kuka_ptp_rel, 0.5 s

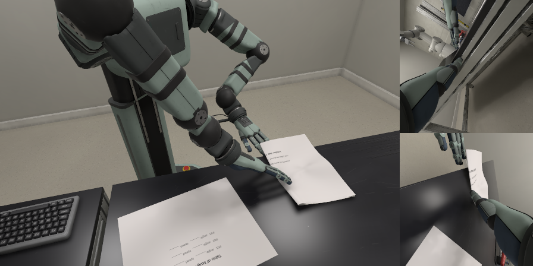R joints 118 24 18 118 1 33 -75, 492 -170 794, 26 -25 -93, 69 73 -1, 24, tips 47 87 62, 22 119 83, 4 129 85, -15 122 82. L joints 50 31 63 117 -58 58 -148, 411 20 740, 38 -6 -92, -81 47 -36, 24, tips 47 -87 62, 22 -121 81, 4 -126 90, -15 -122 82. Torso joints 691. Camera 627 -519 1258, -50 62 -60, 82 57 -9

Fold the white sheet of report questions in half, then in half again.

R: PTP_REL {A1 -0.09, A2 3.86, A3 -0.16, A4 -5.21, A5 -2.65, A6 -15.88, A7 2.14}
R: GRIP(24.7)
R: SET_index({index_x 0.9, index_y 2.1, index_z -4.6})
L: PTP_REL {A1 3.82, A2 0.92, A3 3.32, A4 6.88, A5 2.28, A6 8.45, A7 -2.74}
L: GRIP(24.3)
L: SET_middle({middle_x 0.0, middle_y -4.0, middle_z -4.0})
